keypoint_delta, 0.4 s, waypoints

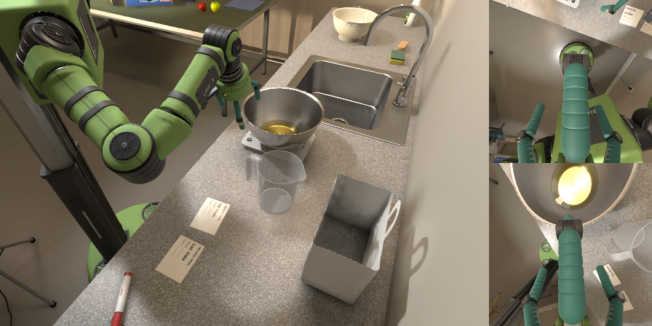R -8 462 656, 16 93 32, 89 0 -45, 102. L -187 224 806, 0 100 0, 31 0 -95, 102. Camera 673, 0 71 70, 100 0 0

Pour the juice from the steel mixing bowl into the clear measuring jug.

R502504595510523464537464543 L500500500499499500499500500
